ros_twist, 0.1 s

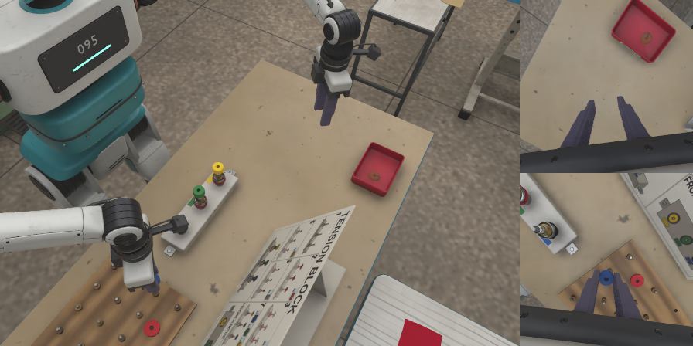R 464 -227 68, 0 0 -100, 75 -66 0, 26. L 534 338 130, 0 0 -100, 73 -68 0, 44. Base. Camera 801 -361 915, -30 48 -83, 82 58 3

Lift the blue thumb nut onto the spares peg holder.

right_twist: {linear: {x: 0.009, y: -0.025, z: -0.067}, angular: {x: 0.00, y: 0.00, z: 0.00}}
right_gripper: {position: 0.015}
left_twist: {linear: {x: 0.000, y: 0.000, z: 0.000}, angular: {x: 0.00, y: 0.00, z: 0.00}}
left_gripper: {position: 0.044}
cmd_vel: {linear: {x: 0.000, y: 0.000}, angular: {z: 0.00}}
